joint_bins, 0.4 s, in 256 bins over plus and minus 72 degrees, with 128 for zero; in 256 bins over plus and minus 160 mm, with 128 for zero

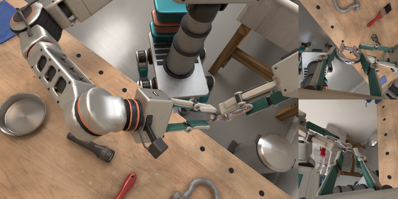R joints 62 57 -50 97 -68 80 146, 542 -183 265, -1 94 -35, 65 -26 -71, 31. L joints 106 2 -80 69 -105 105 38, 540 -110 302, 0 -34 -94, 0 -94 34, 72. Torso joints 315. Camera 673 -385 715, -38 15 -91, 14 98 11

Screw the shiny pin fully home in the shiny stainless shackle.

123 125 137 129 121 132 59 54 128 128 128 128 128 128 128 110 128
